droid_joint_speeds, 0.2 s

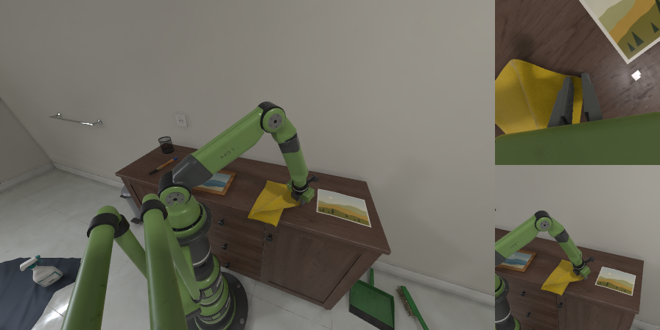R joints 5 54 100 41 12 -67, 504 -15 3, 33 10 -94, 27 -96 -1, 16. Camera 38 -400 604, 35 74 -57, 90 -43 0

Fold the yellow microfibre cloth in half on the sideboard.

[-0.02, 0.00, 0.00, -0.15, 0.00, 0.16, 0.85]
